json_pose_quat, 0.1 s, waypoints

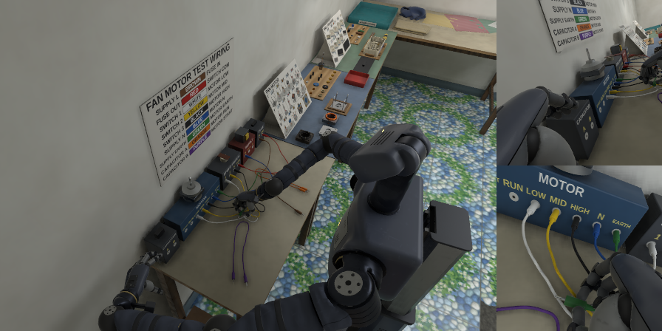R 515 -174 27, 9 31 -95, 97 -25 0, 1, tips 17 35 106, 19 56 108, 7 45 63, -10 42 57, -22 41 51. L 639 240 152, -16 -58 -80, -44 76 -47, 96, tips 15 12 123, 21 -106 124, 4 -106 125, -13 -107 122, -28 -104 102. Camera 188 613 1166, 25 -67 -70, -93 -37 1
{"right": {"position": [0.515, -0.174, 0.027], "rotation": [0.098, -0.780, -0.604, -0.131], "gripper": 0.001, "thumb": [0.017, 0.035, 0.106], "index": [0.019, 0.056, 0.108], "middle": [0.007, 0.045, 0.063], "ring": [-0.010, 0.042, 0.057], "little": [-0.022, 0.041, 0.051]}, "left": {"position": [0.639, 0.240, 0.152], "rotation": [0.144, 0.195, -0.928, 0.282], "gripper": 0.096, "thumb": [0.015, 0.012, 0.123], "index": [0.021, -0.106, 0.124], "middle": [0.004, -0.106, 0.125], "ring": [-0.013, -0.107, 0.122], "little": [-0.028, -0.104, 0.102]}}

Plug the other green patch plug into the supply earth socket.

{"right": {"position": [0.513, -0.196, 0.047], "rotation": [0.095, -0.832, -0.523, -0.157], "gripper": 0.000, "thumb": [0.018, 0.039, 0.104], "index": [0.020, 0.051, 0.105], "ring": [-0.010, 0.043, 0.056], "little": [-0.021, 0.041, 0.052]}, "left": {"rotation": [0.143, 0.198, -0.927, 0.284]}}
